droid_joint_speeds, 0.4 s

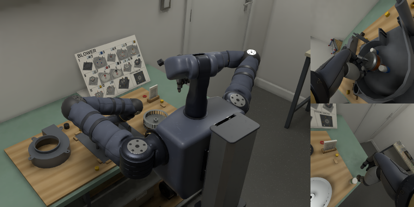R joints 112 63 -106 124 66 -103 112, 472 -333 183, 0 1 -100, 56 -83 0, 12, tips 15 27 124, 15 66 125, 6 44 74, -10 40 66, -22 39 59. L joints 95 11 -114 102 62 -104 122, 504 88 52, -5 28 -96, -82 -56 -13, 3, tips 15 -34 124, 16 -61 126, 6 -44 67, -10 -42 60, -22 -40 54. Torso joints 631. Base. Camera -538 649 1050, 64 -52 -57, -62 -79 2

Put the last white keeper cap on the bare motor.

[0.00, 0.00, 0.00, 0.00, 0.00, 0.00, 0.00, 0.87, 0.000, 0.000, 0.000, 0.000, 0.000, 0.000, 0.000, 0.000, 0.000, 0.000, 0.000, 0.000, 0.000, 0.000, 0.000, 0.03, 0.02, 0.03, 0.03, 0.02, -0.03, -0.02, 0.90, -0.001, 0.016, 0.000, -0.002, -0.015, 0.000, 0.000, 0.000, -0.005, 0.000, 0.000, -0.005, 0.000, 0.000, 0.000, 0.000, 0.000, 0.000, 0.000]
